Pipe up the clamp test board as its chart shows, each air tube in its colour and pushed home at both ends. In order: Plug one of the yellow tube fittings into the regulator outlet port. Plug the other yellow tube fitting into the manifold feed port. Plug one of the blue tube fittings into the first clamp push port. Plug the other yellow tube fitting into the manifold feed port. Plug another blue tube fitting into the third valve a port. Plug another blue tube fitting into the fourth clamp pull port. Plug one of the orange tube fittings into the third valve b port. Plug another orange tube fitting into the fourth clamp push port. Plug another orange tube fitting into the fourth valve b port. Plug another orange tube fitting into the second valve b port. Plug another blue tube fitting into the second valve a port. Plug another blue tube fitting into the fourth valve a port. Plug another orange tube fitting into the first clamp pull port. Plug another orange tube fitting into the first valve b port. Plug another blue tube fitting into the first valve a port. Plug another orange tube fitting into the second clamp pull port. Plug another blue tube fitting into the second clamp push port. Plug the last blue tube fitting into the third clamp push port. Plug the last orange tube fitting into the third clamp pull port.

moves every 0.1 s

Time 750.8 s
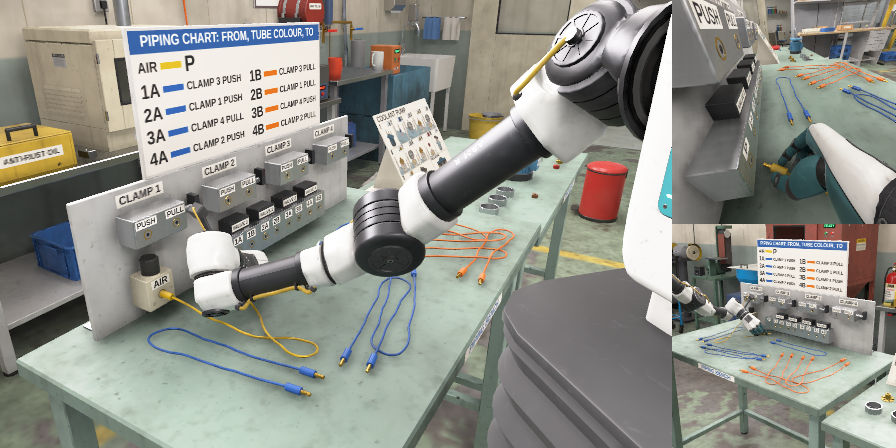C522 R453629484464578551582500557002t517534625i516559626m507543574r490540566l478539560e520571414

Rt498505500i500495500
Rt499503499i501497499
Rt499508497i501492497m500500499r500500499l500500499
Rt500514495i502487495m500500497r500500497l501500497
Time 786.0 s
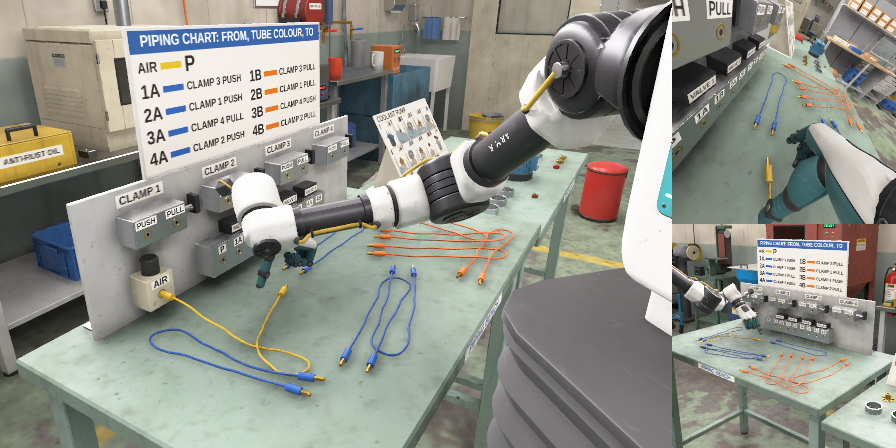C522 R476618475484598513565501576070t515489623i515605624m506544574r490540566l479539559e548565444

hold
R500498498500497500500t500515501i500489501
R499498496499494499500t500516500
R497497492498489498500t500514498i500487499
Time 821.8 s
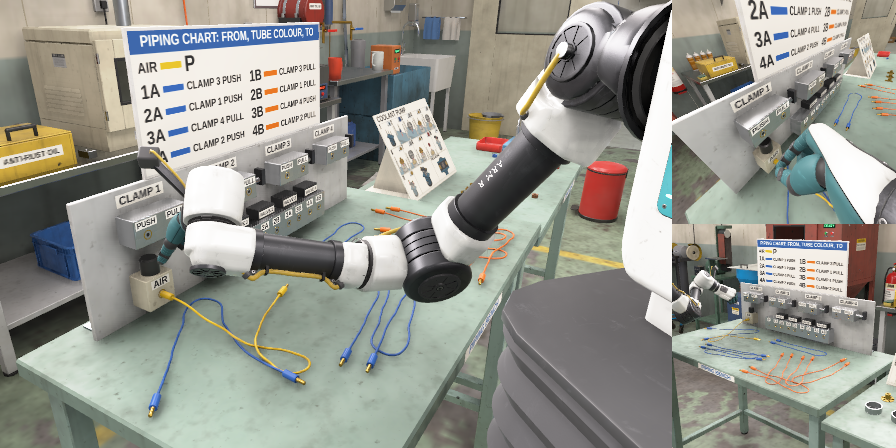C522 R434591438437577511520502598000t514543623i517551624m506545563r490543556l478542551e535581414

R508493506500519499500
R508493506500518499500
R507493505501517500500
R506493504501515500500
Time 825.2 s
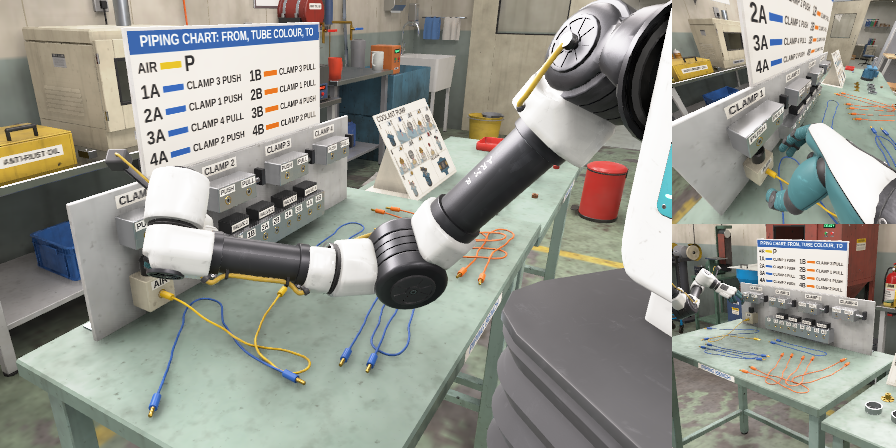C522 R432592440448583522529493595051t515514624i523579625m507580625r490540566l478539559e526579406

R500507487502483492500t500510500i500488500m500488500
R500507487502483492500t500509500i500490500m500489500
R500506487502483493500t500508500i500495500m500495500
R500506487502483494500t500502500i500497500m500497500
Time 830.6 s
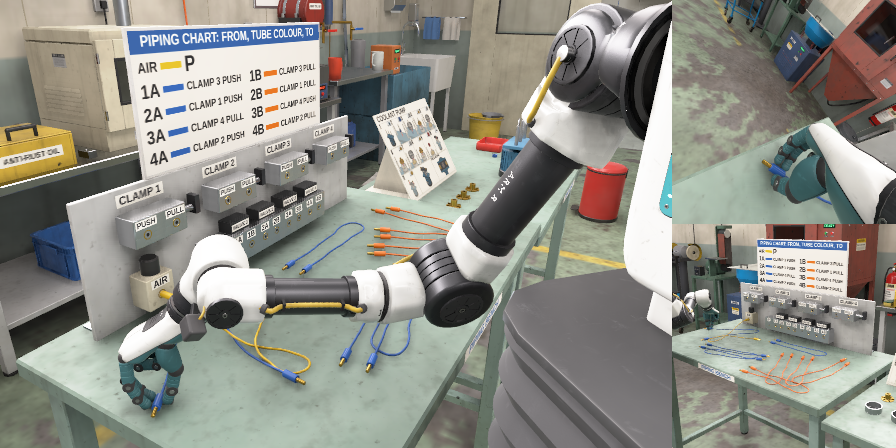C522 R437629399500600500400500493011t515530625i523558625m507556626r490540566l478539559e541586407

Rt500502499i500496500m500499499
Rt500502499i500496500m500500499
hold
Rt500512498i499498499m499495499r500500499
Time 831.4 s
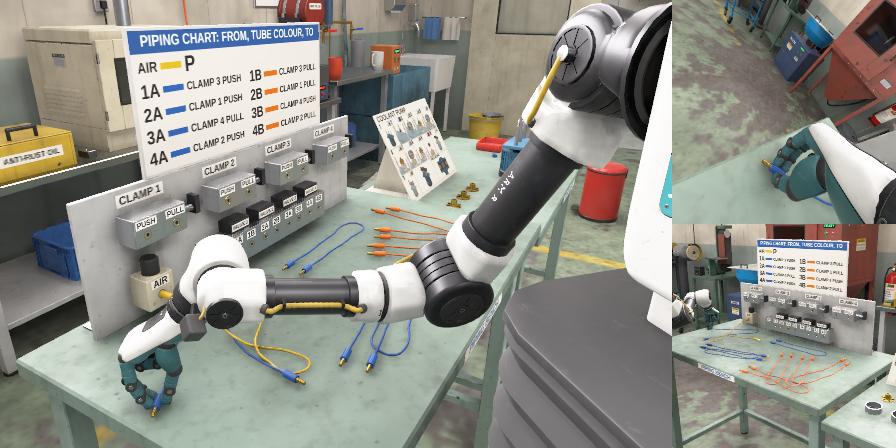C522 R437629399500600500400500493006t515533625i523554625m507554626r490540564l479539557e541586407

Rl501500498
Rr500500497l500500498
R501500499r500500497l500500498
hold
R500499499r499501497l500501498
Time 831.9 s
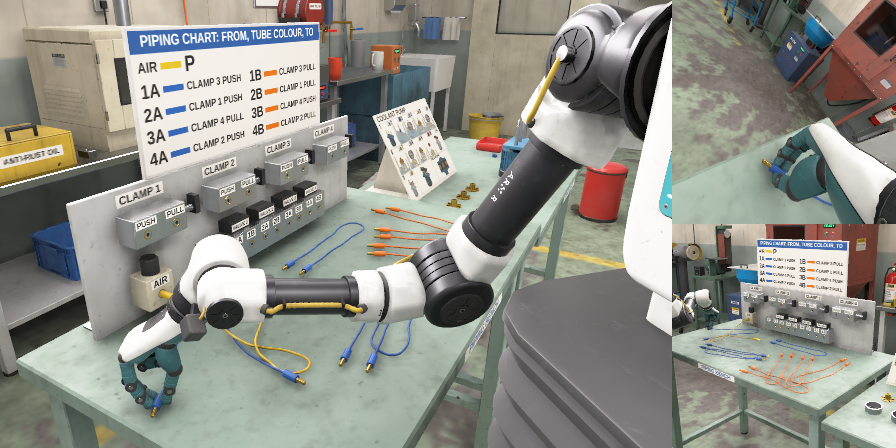C522 R437629399500600500400500493006t515533625i523555625m507554625r491540560l479540554e541586407

R500497499
R500495499
R500493499t502521492m499489494r500501499l500501499
R501491499
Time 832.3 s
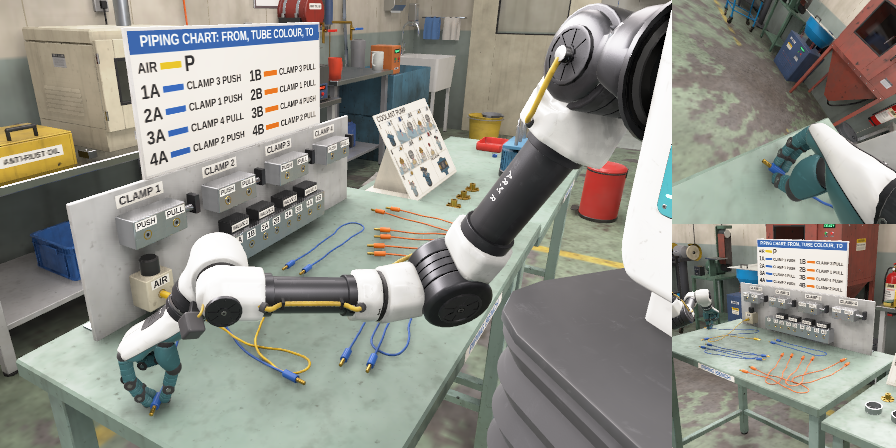C522 R437628399501600500400501493006t515533625i523555625m507554625r490541557l478541552e541586407

R501489499
R501487500r500501499
R501489500
R501493500
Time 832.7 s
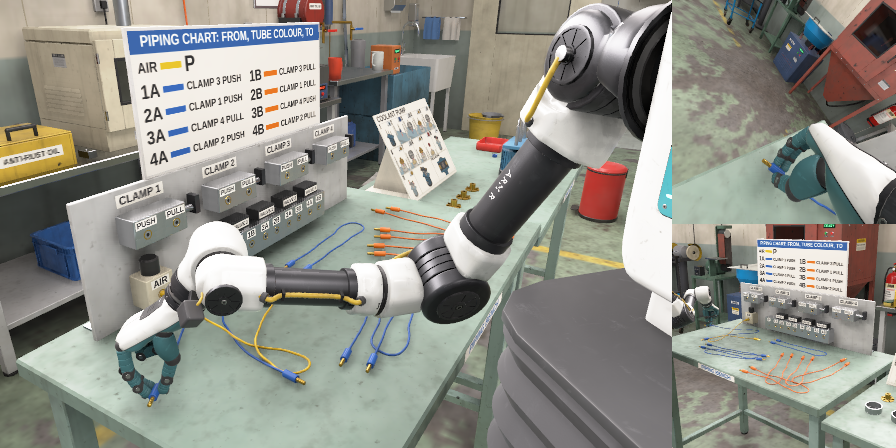C522 R437623399500600500400500494006t516533625i523555625m508554625r490542556l478542551e540586409

hold
hold
hold
R501495499
R501488498e500490501
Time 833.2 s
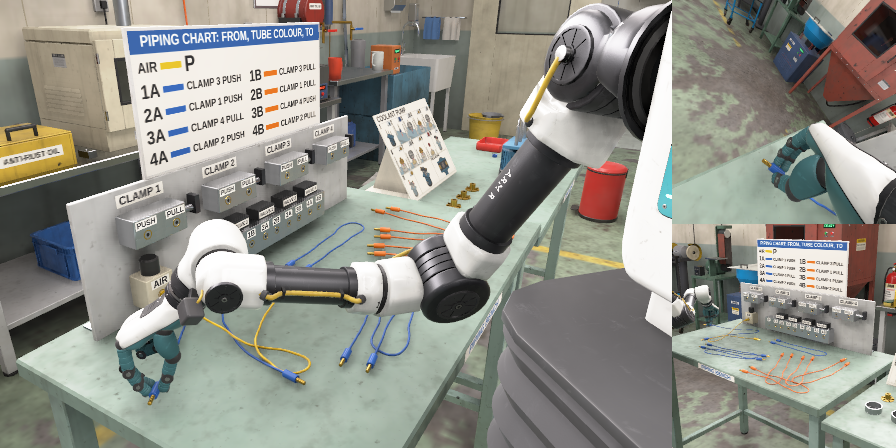C522 R437623399501600500400501494006t516533625i523555625m508554625r490542556l478542551e540586409

R500479498e500481501
R500472499e499475501
R501473499e500476502
R501476499e500477502
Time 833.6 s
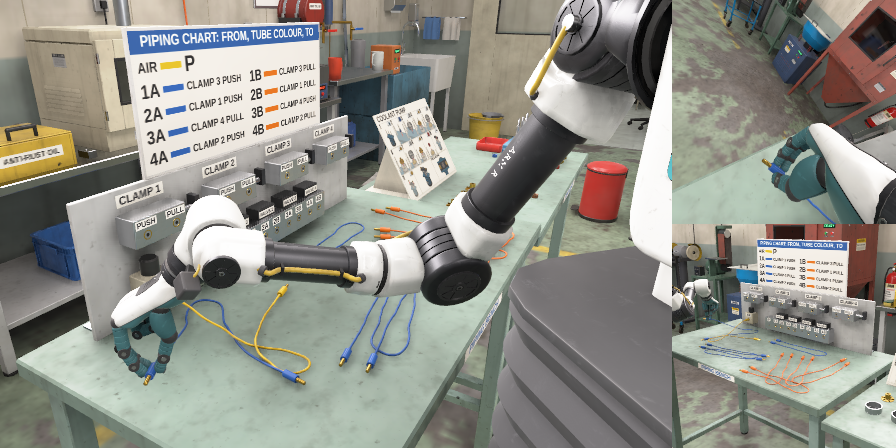C522 R437613399500600500400500493006t516533625i523555625m508554625r490542556l478542551e540578409

R501479499e500478501
R501483499e501479500
R501489499e501483500
Rm497488493r500501499
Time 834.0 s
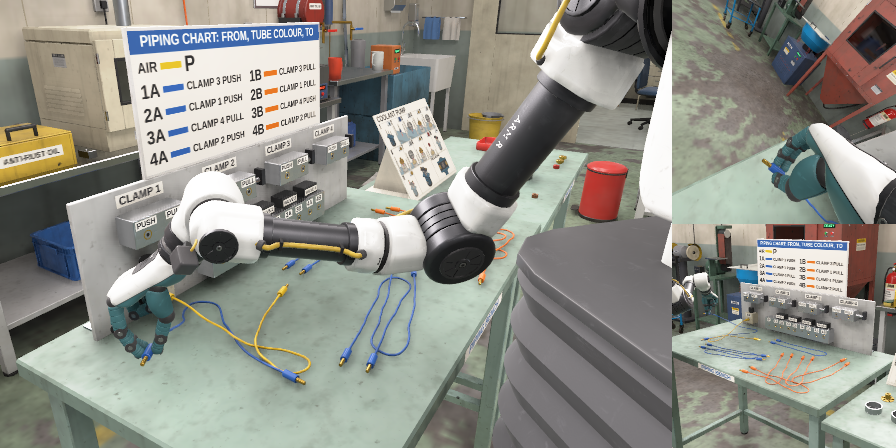C522 R437606399500600500400500493006t516533625i523555625m508554625r490542556l478542551e540569408

R501500500
hold
Rt501520493m501489495
hold
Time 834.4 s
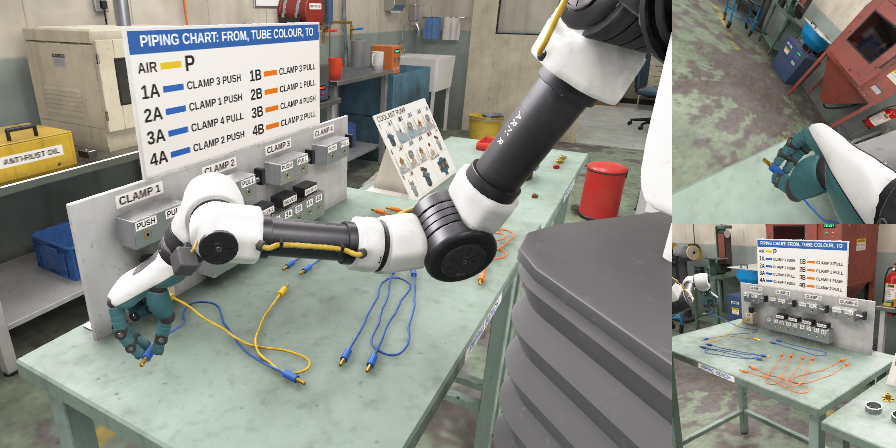C522 R437607399500600500400500493005t516533625i523555625m504553625r490543556l478542551e540569408

R501497500500501500500t500518494i499492497m501491496
R501495503500504500500t499516495i499494498
R501494507500509500500t499515495m499492495
R500492512500514499500i499495498
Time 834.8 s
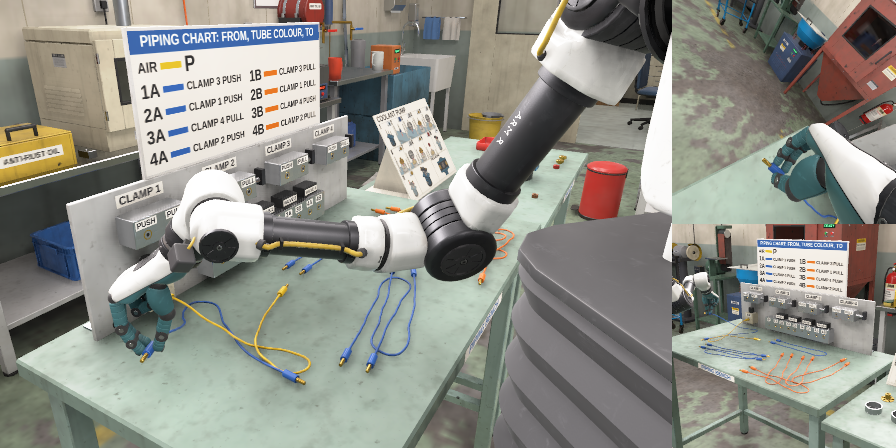C522 R437606401501600500400501499006t516533625i524555625m506553625r490543556l478542551e540569408

R500492514500517499500t499514496m499493496
R500491514500518499500
R500491514501518499500t498513496
R500491514501518499500i499496499
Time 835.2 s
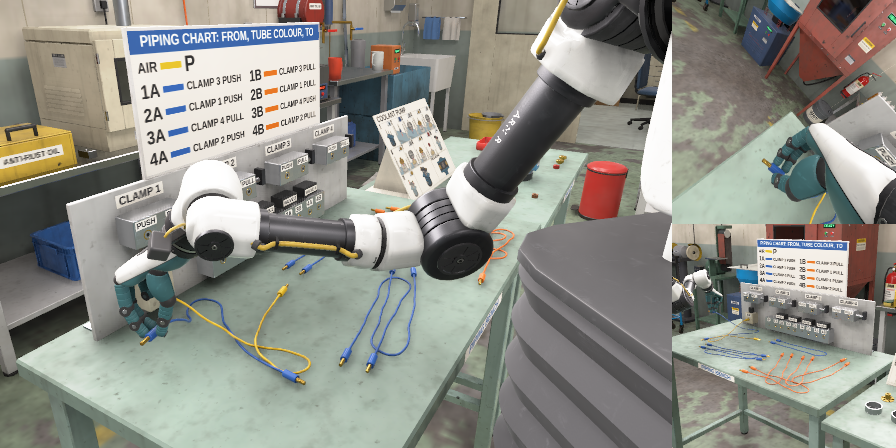C522 R437603407502600499403502524006t516533625i524555625m506553625r490543556l478542551e539569408

R501492513500518500500
R502492513500518500500t499513496
R503491514501519500500m500493497
R503492514501519500500
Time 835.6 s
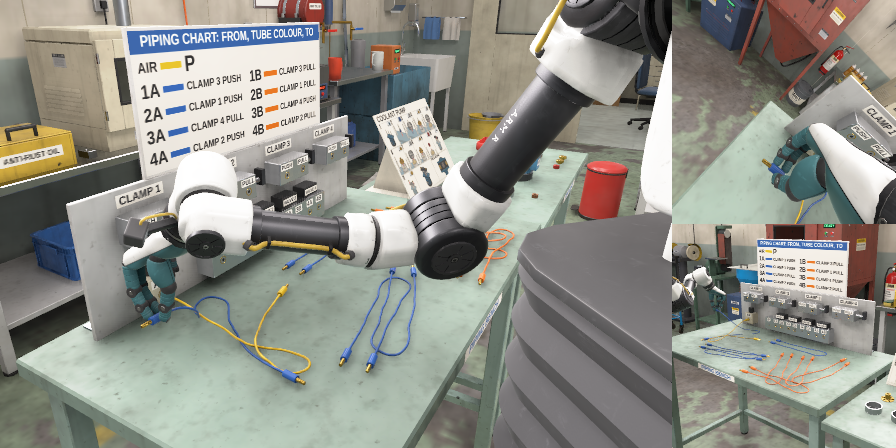C522 R437601412502600499411502546006t515533625i524555625m506553625r490543556l478542551e537568408

R502493513500518500500
R502493513500518500500
R503492513501518500500
R503492513501518500500
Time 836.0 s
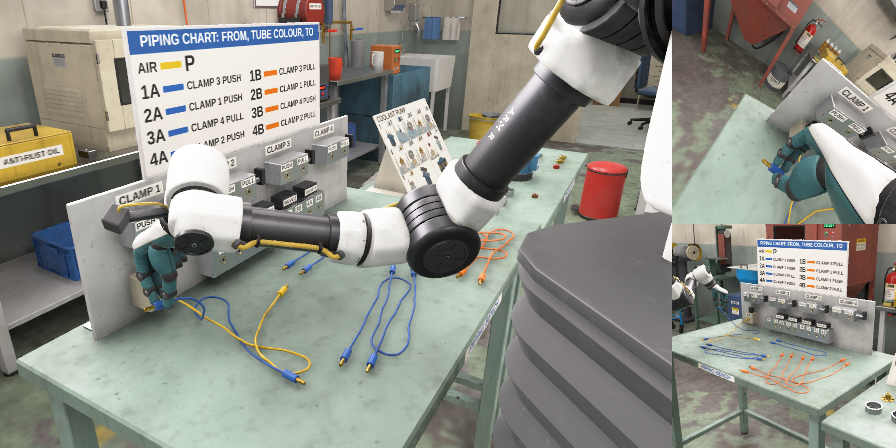C522 R438598418501600498428502570006t515533625i524555625m507553625r490543556l478542551e534567407

R503493511501516500500
R502495506500510500500
hold
hold
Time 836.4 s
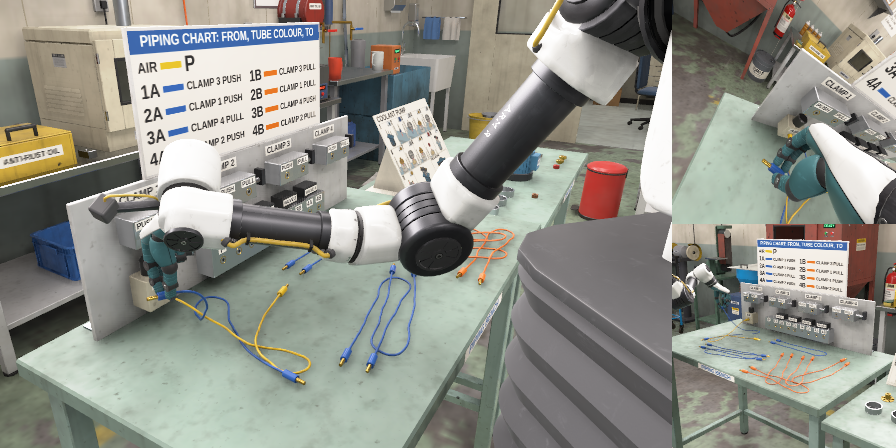C522 R438597422501600498440502580006t515533625i524555625m507553625r490543556l478542551e532566406

R502497502501504500500
R502496505501508500500t499510497i499497498m499493496
R501495509501513500500t499509498i499497499m499494497
R501495512500517500500t499508498i500498499m499495497r500500501
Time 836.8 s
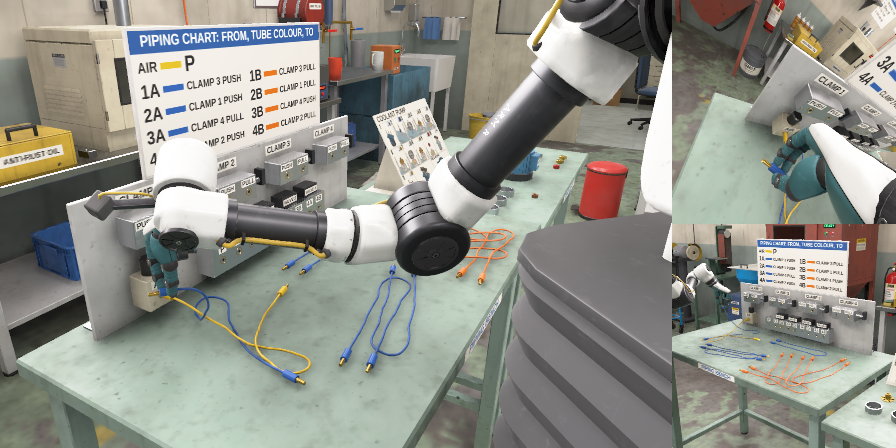C522 R439596424501600499448502586006t515533625i523555625m506553625r490543556l478542551e530565405

R501495513500519500500t499507498
R503495512501518500500i500498499m500496498r500499502l500500501
R503494511501518500500
R504493511501519500500t499507498i499499500m500497499r500499502l501499502
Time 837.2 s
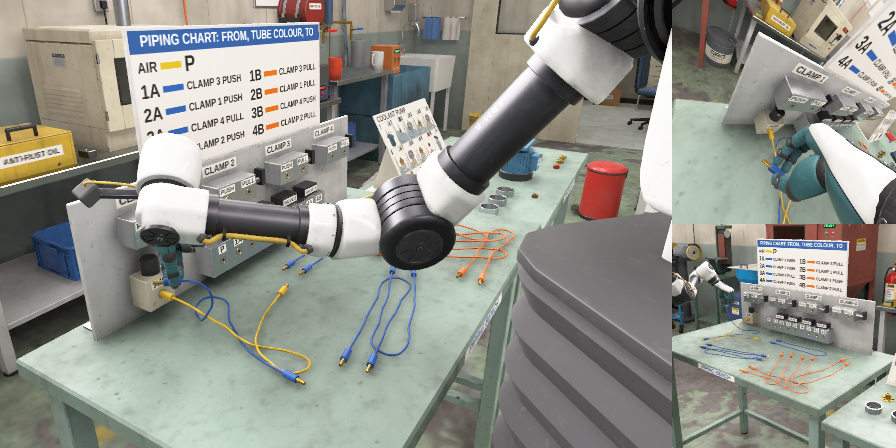C522 R439595429501600499472501596007t515532625i524555625m506553625r490542557l478542552e526563404

R504493512501519500500
R504493512501518501500
R503494512501518501500t499506498r500500501l500500501
R503494512501519501500
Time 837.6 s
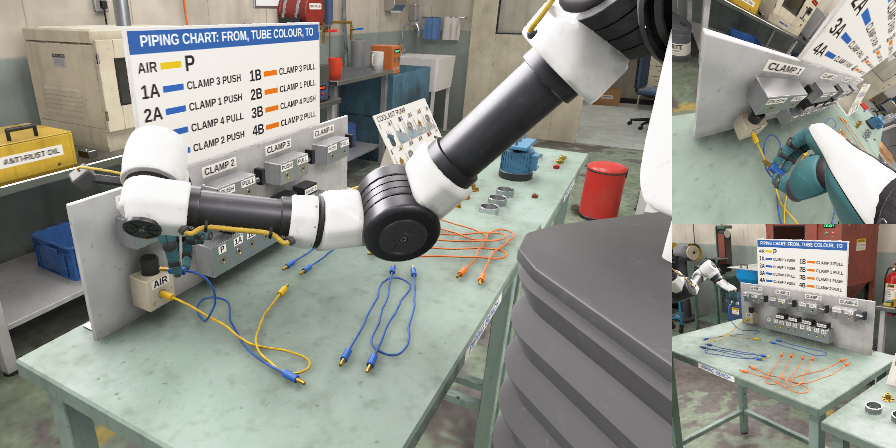C522 R440593434499600500499500600007t515533625i523556625m506554626r490542559l479541554e521559404

R502494512501518502500
R502494512502518504500t500505499
R503493510502517506500r500500501
R503491507503516507500
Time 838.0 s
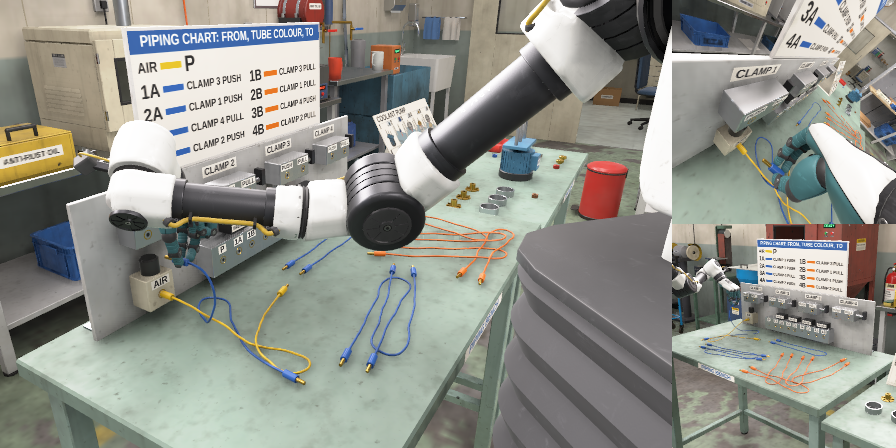C522 R440591439494600503525499597007t515532625i523556625m506554625r490542560l478541554e517556404

R505489504503514508500
R506489502503512507500
R506490500502510506500
R505491499502507504500t500505499m500499500
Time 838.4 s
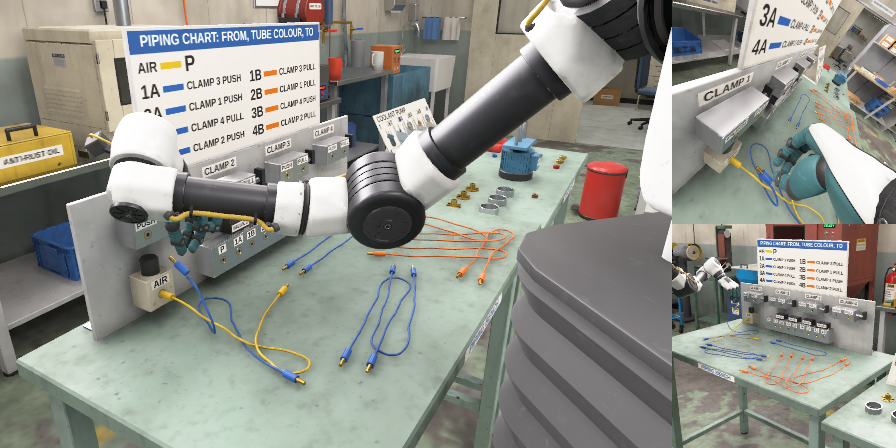C522 R442588441485599508542499591001t515537624i523554625m506551624r490542560l479541554e517556405

R504494499501504503500
R502497499500501501500t500502500i501497500r500498506l500498505
Rt500502501
Rt500502501i500497501m500499501
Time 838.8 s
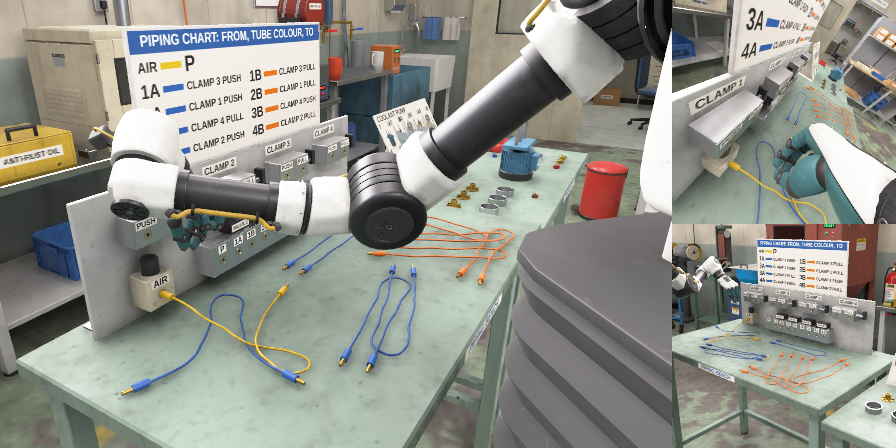C522 R442587441483598509545499589000t515539624i524552625m506551625r490540565l478539558e517556405

Rt500503500i500498500
Rm500499500
Rt500505499i499497499m500497499r500501498l501501499
Rr500500497l501501498
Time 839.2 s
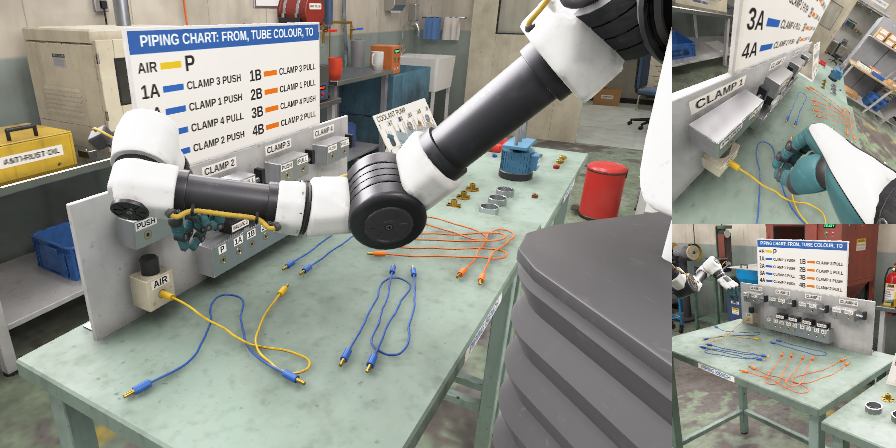C522 R442587441483598509545499589000t515541624i524551626m506551626r490540566l479539559e517556405

Rm500498499l501500497
Rr500500497l500500498
Ri500498499
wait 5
R501498499r499501500
hold
hold
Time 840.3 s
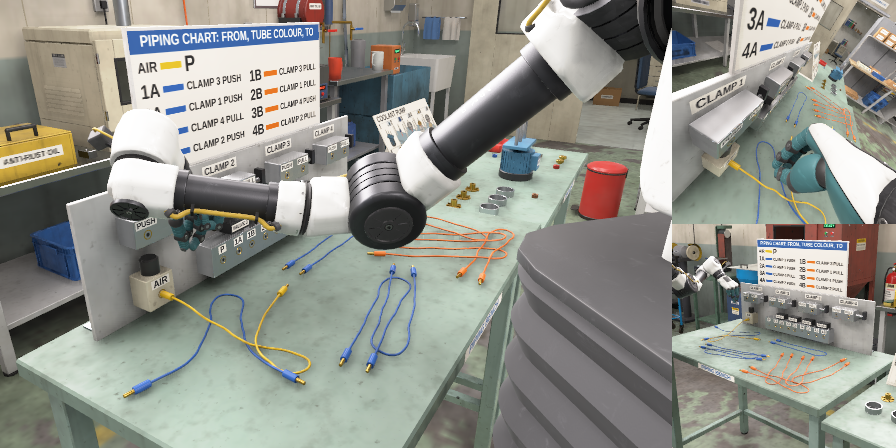C522 R442587441484598509545499589000t515542625i524551625m506550626r490541562l479539556e517556405

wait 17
R501499499500499500500
R499502497500496500500t500502499i499500500m500500499
R496507494500492500500t500494500i501508501m500508500r500500502l500500501
R494512489501487499500t500487500i502515501m500514500l500500502
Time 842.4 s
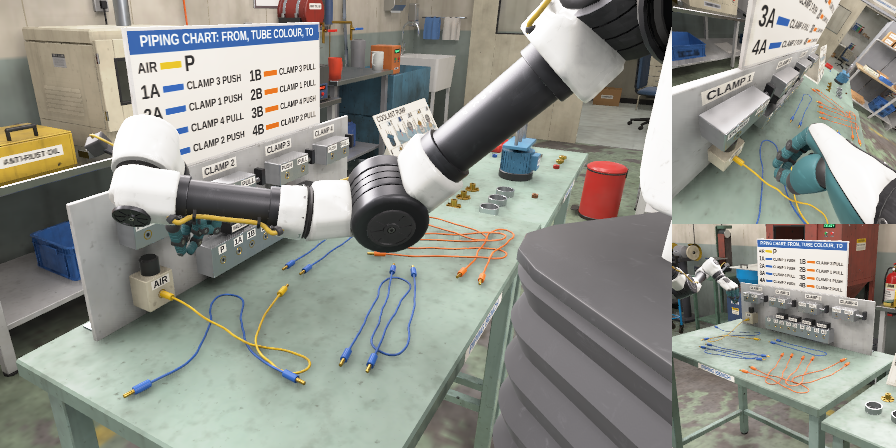C522 R440589439483598508538499593000t515539624i524554626m506554625r490541563l479539557e518557404

R493515486501483498500t500485500i500512500m500515500
R493516483500482497500i499510499r500500502l500500502
R494515483500482497500
R494514483500482496500
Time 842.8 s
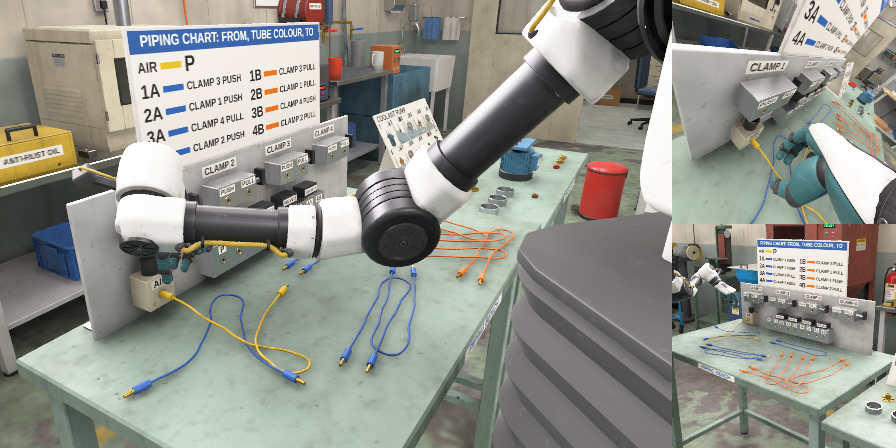C522 R438595434486599505516497599025t515527624i524566625m506567625r490541565l478539559e521560401

R494514482500482496500r500499501
R494514482500481497500
R495514482500481498500
R495514482500482498500
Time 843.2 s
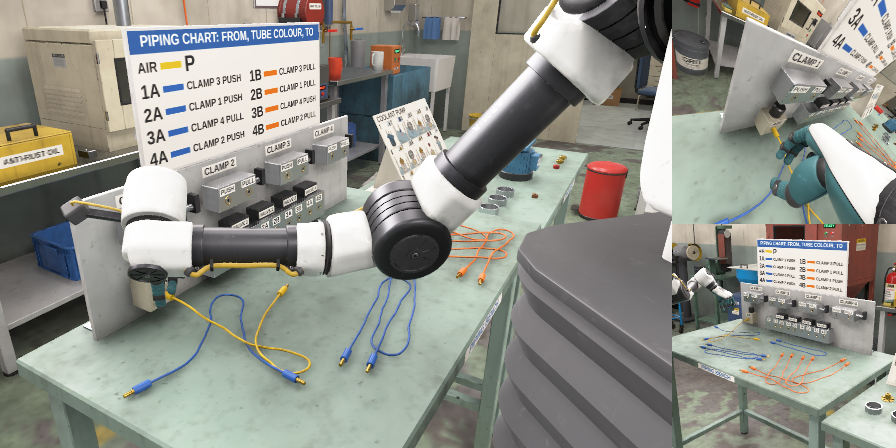C522 R435603426491600501486497599026t515526624i524567625m506567625r490540566l478539559e523563398

R494514481500482497500
R494514481501482497500
R495515482501482498500
R496515482500482498500
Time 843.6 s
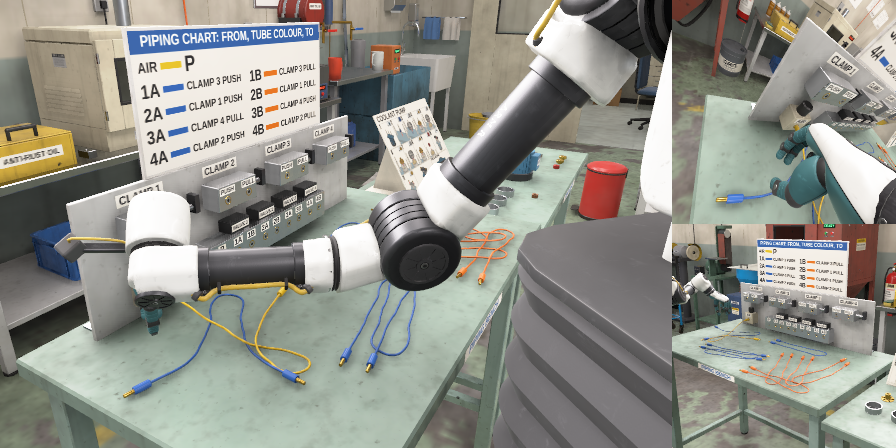C522 R432610418495600500461498592026t515526624i524567625m506567625r490540566l478539559e525565394

R496515481500482498500
R496516481501481498500
R497517482501482498500
R498518483500484498500
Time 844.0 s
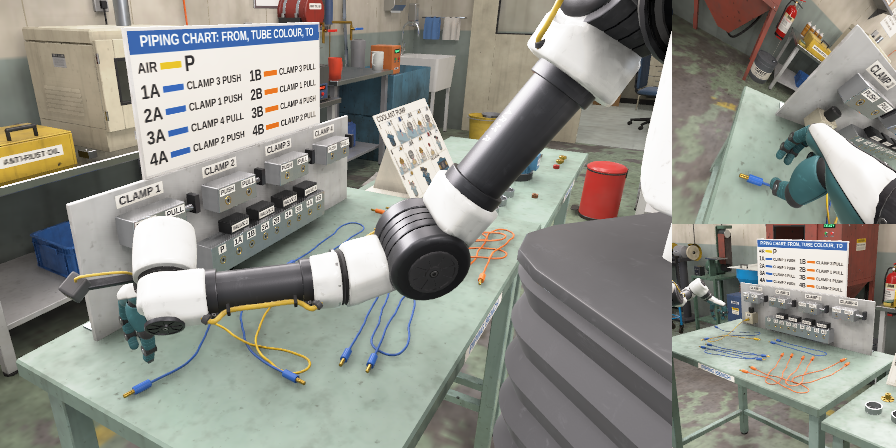C522 R430617411498600500439499579026t515526624i524567625m506567625r490540566l478539559e527566392

R499517485500486498500
R501515488500488499500
R502512491500491499500
R502506495
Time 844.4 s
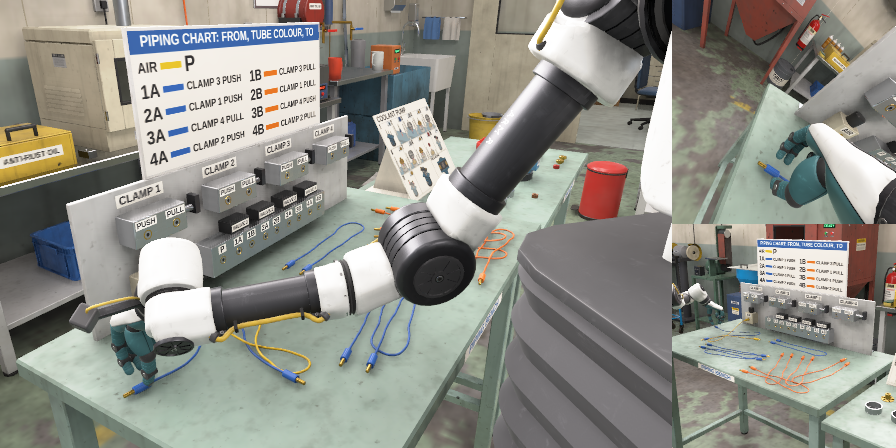C522 R430624406501600500427500569026t515526624i524567625m506567625r490540566l478539559e529567390

R501501498
hold
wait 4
R500499499
R500500499
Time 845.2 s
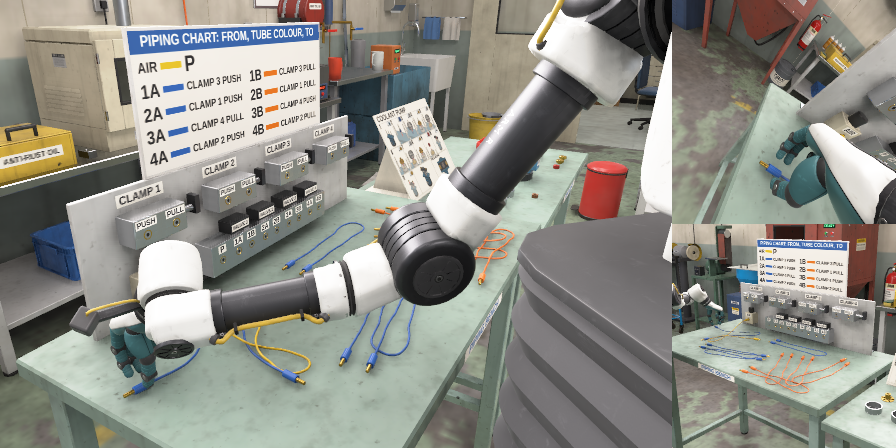C522 R430624406501600500427500569026t515526624i524567625m506567625r490540566l478539559e528567390

R500501499
R500503500
R500505499
R501506499
